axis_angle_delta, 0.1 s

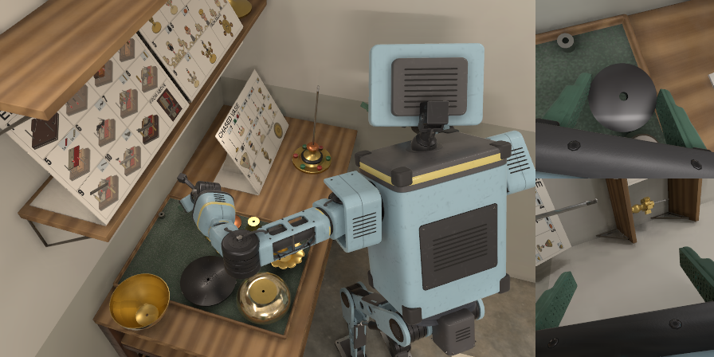R 477 -34 341, 62 70 34, -23 -25 94, 110. L 426 660 84, 58 25 -77, 40 -92 0, 69. Base. Camera -591 700 1274, 64 -21 -74, -32 -95 -1

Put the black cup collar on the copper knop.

right position: 0.0 0.0 0.0
left position: -0.1 0.0 0.4; gripper: 5.9
base: 0.0 0.0 0.0
